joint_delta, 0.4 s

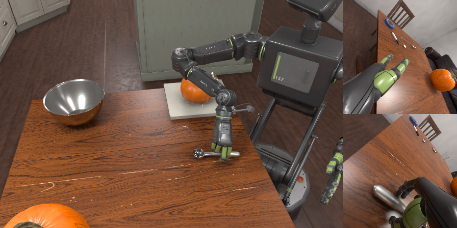R joints 81 46 -92 119 50 -62 42, 464 -107 19, 8 -12 -99, 80 60 -1, 50, tips 15 14 124, 24 79 126, 6 79 125, -10 40 66, -22 39 60. L joints 21 66 -23 134 29 -47 145, 491 198 176, 56 -81 -16, -75 -58 33, 49, tips 69 -88 86, 34 -146 93, 6 -157 98, -22 -146 96, -50 -124 81. Torso joints 282. Camera 1224 196 904, -62 -44 -65, -59 81 0

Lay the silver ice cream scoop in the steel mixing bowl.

R499500500500499500501489t500506500i500495500m500495500r500500500l501500500 L500500500500500500500499t500500500m500499499r500498497l500500500
